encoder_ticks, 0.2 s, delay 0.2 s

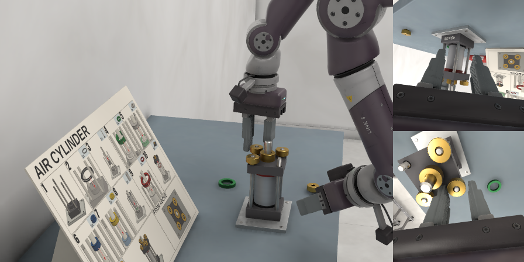R joints -18 52 23 70 0 35 110, 512 -41 138, 0 0 -100, 100 -4 0, 32. L joints -3 49 63 97 -27 -80 -15, 367 73 88, 66 -48 -57, 59 81 0, 42. Torso joints 885. Base. Camera 173 1162 633, 34 -87 -35, -93 -37 1
1842,2643,2304,2842,2052,2448,3298,32,2013,2604,2760,3148,1740,1142,1877,42,885,0,0,2048

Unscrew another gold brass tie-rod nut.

1841,2658,2294,2820,2049,2468,2820,0,2013,2604,2760,3148,1740,1142,1876,42,885,0,0,2048
